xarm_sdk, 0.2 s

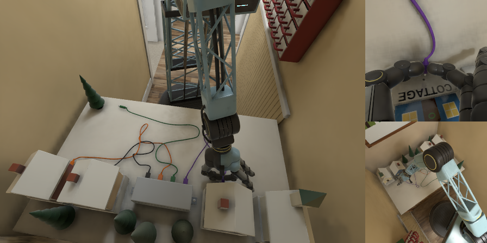R 802 -116 25, 34 12 -93, 35 91 24, 3, tips 0 -15 158, 30 103 173, 0 12 161, -30 94 176. Base. Camera 923 -321 676, -52 15 -84, 24 97 2
arm.set_servo_cartesian([801.6, -116.2, 24.8, 165.3, 15.6, 155.1])
arm.set_gripper_position(19)
arm.move_thumb(0.0, -15.2, 158.3)
arm.move_index(30.3, 103.2, 173.3)
arm.move_middle(0.0, 11.5, 160.6)
arm.move_ring(-30.3, 94.2, 176.5)
base.move(0.0, 0.0, 0.0)

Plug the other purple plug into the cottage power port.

arm.set_servo_cartesian([806.0, -118.3, 25.7, 165.8, 16.4, 154.2])
arm.set_gripper_position(0)
arm.move_thumb(0.0, -8.5, 154.4)
arm.move_index(30.3, 107.4, 170.1)
arm.move_middle(0.0, 2.5, 155.8)
arm.move_ring(-30.3, 93.9, 176.7)
